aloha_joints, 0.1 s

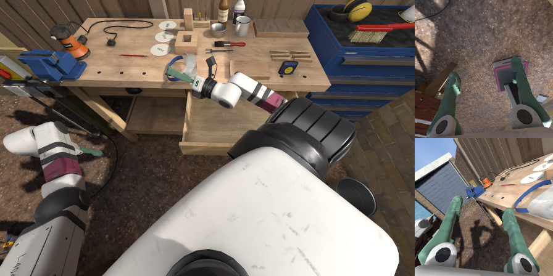R joints -5 50 117 -146 14 -116, 490 -266 1025, 96 27 0, 19 -66 -73, 81. L joints 50 4 49 9 -97 11, 562 212 819, 0 0 -100, 0 -100 0, 100. Torso joints 755. Camera 96 -43 1383, 32 -30 -90, -69 -73 0
[0.874, 0.077, 0.851, 0.154, -1.684, 0.191, 1.00, -0.081, 0.873, 2.048, -2.552, 0.238, -2.024, 0.81, 0.755]

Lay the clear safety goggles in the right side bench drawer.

[0.877, 0.078, 0.845, 0.155, -1.682, 0.190, 1.00, -0.003, 0.898, 2.017, -2.490, 0.358, -2.057, 0.81, 0.755]
